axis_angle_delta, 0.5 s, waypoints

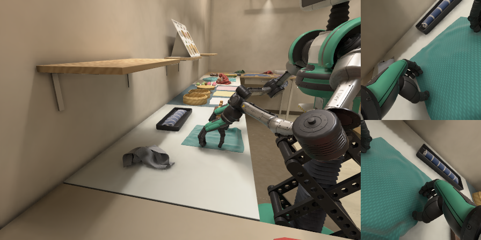R 433 -116 15, 0 0 -100, 100 -5 0, 53, tips 15 12 124, 21 81 125, 4 81 125, -13 82 122, -27 83 109. L 448 100 15, 1 0 -100, -99 12 -1, 53, tips 15 -13 124, 21 -81 125, 4 -81 125, -13 -81 121, -27 -84 110. Base. Camera 377 911 406, 25 -91 -33, -97 -26 0

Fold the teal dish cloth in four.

right position: 0.0 -0.1 0.0; rotation: 0.02 0.04 1.00 0.9; gripper: 4.8; thumb: 0.0 0.4 0.0; index: 0.0 -0.5 0.0; middle: 0.1 -0.6 0.0; ring: 0.0 -0.5 0.0; little: 0.0 -0.6 0.0
left position: 0.0 0.0 -0.1; rotation: 0.28 0.92 0.26 0.1; gripper: 4.7; thumb: 0.0 -0.5 0.1; index: 0.0 0.5 0.0; middle: -0.1 0.5 0.0; ring: 0.0 0.5 0.0; little: 0.0 0.3 0.0
base: 0.0 0.0 0.0
